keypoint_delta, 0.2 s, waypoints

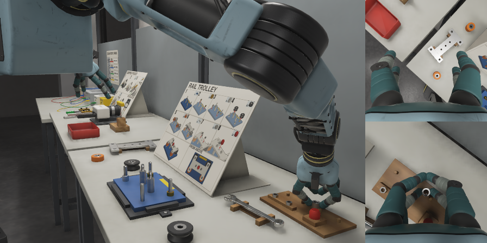R 313 320 716, 23 86 46, 89 0 -46, 0, tips 19 -5 130, 19 7 130, -19 14 130, -19 -14 131. L -323 123 1201, 17 88 44, 93 0 -38, 112, tips 19 66 131, 19 -66 131, -19 -66 131, -19 66 131. Base. Camera 353, 0 19 98, 100 0 0

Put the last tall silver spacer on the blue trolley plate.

R500500500t500508497i500489494m500487494r500513495 L500500500501500500501500500i500500500m500500500 B500500500
